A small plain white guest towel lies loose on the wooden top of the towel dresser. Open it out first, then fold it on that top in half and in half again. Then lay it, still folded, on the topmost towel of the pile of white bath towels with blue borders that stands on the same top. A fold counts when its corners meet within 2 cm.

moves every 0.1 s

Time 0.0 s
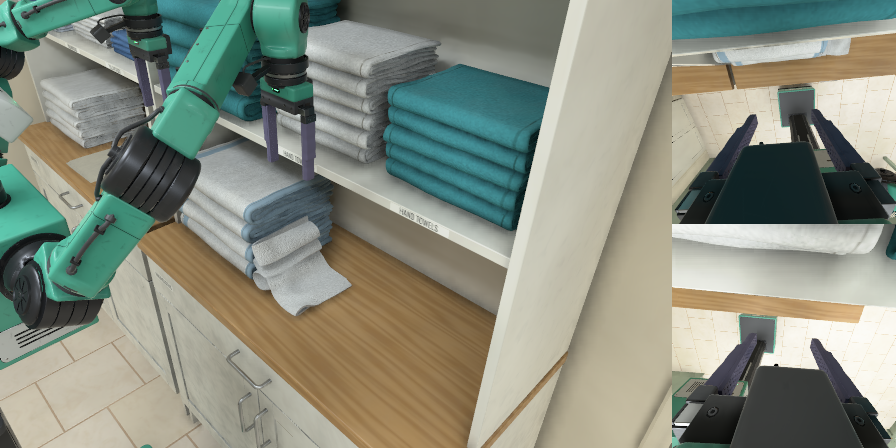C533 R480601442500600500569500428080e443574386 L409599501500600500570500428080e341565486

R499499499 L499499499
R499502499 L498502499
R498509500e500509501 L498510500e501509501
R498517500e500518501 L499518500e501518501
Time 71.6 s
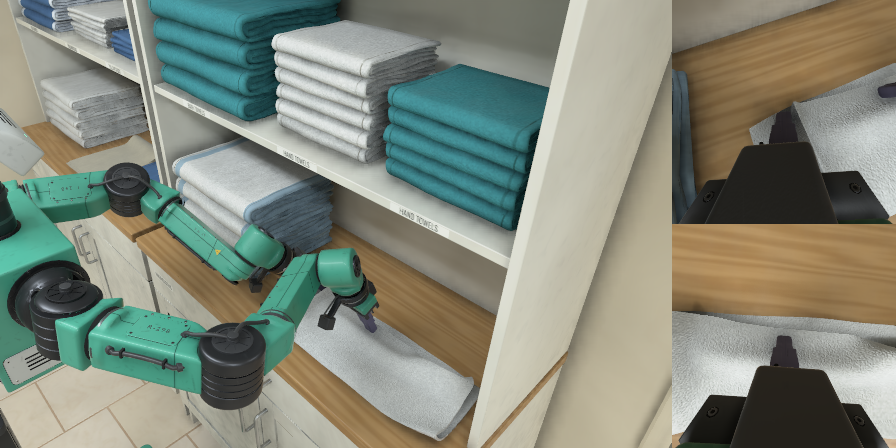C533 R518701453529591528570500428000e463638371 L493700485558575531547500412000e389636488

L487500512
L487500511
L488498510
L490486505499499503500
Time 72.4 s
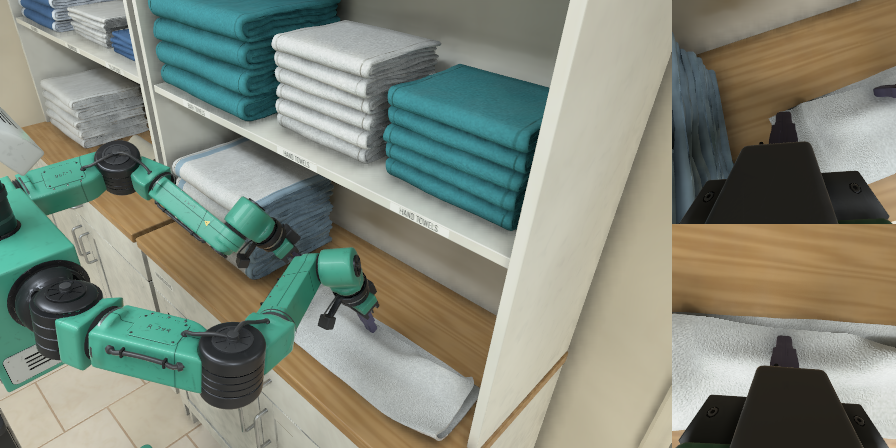C533 R518701453529591528570500428000e463638372 L485688487552580530549500413000e384626494

L498492499
hold
hold
hold
hold
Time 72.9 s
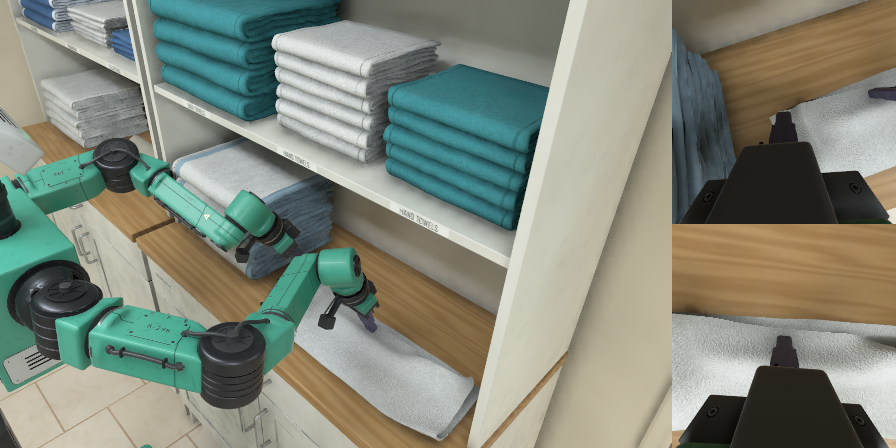C533 R518701453529591528570500428000e463638372 L485686487551581530550500414000e385625494

L507509498501500499500
L514518497501500498500
L516521496501500498500
L512520497501500498500
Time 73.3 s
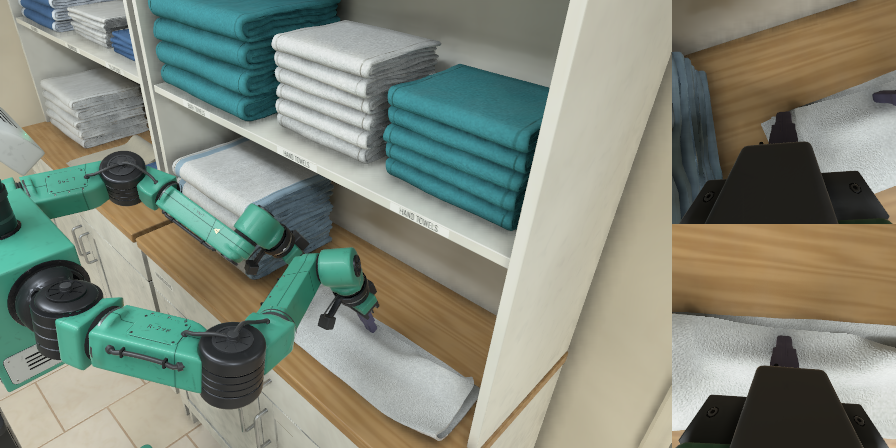C533 R518701453529591528570500428000e463638372 L491693486552580531550500414000e388630489

L507519498
L503517499
L500513500
L498508501
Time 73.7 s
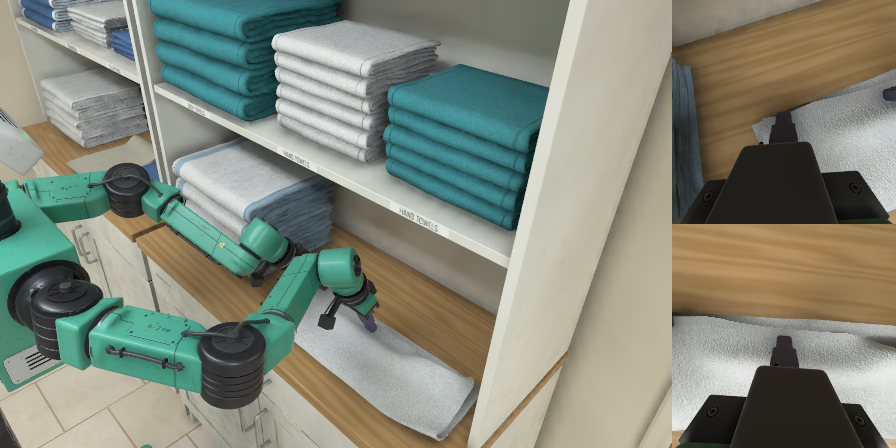C533 R518701453529591528570500428000e463638372 L492700486553579531550500414000e390635486

L495504503
L492502504e497496507
L490500506
L489500507
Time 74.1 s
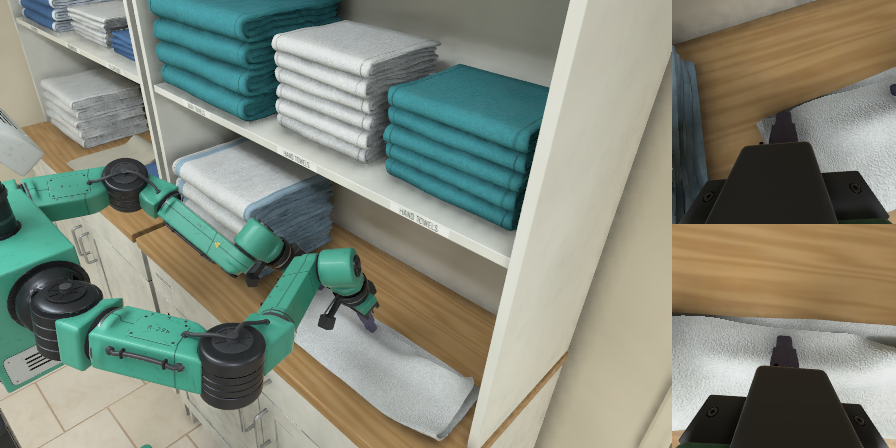C533 R518701453529591528570500428000e463639372 L489700487553579531550500413000e388634489

L490500507
L490498506
L491486502500500501500
L494472497499500502500
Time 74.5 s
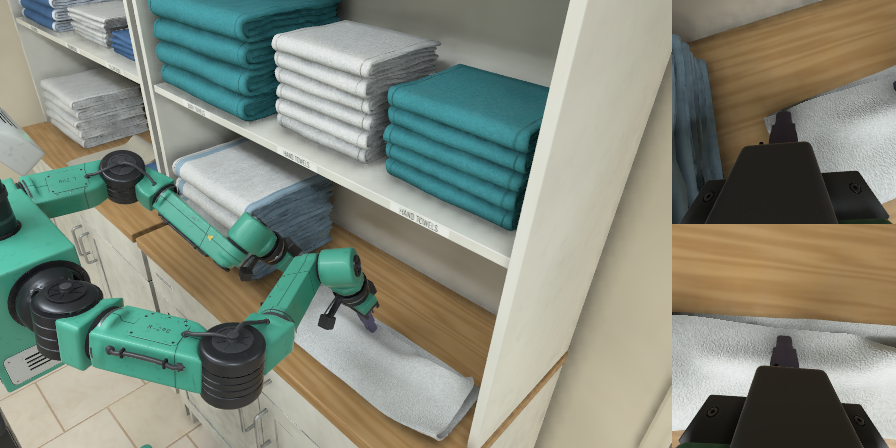C533 R518701453529591528570500428000e463639372 L486697489553579531550500413000e385632493

L495465494499500502500
L495467494499500502500e499480499
L497479496
L499492498
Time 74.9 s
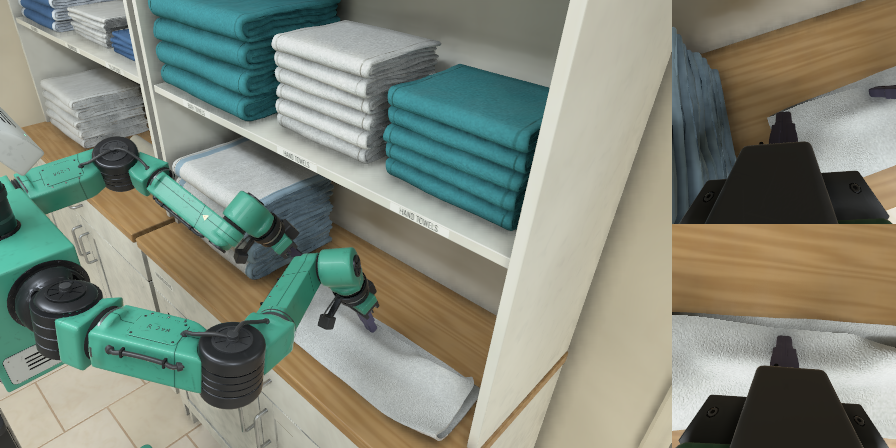C533 R518701453529591528570500428000e463638372 L484686487551581530550500413000e384624494

L499498500
hold
R499500500500500500510 L495498498500501501500
R498492501 L478493488498503504500
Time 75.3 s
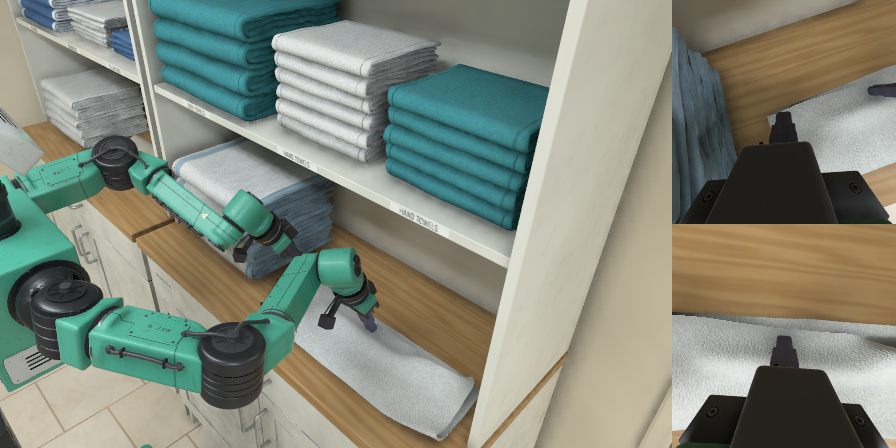C533 R518701453529591528570500428000e463638372 L483685486550581529549501413000e384624494

R495483503500500500522 L459486477496504508500
R488478508 L447482475495506509500e478480520
R481479513500500500517 L443482478496508509500e474481521
R475484519499500500500 L444483485496508509500e473485520
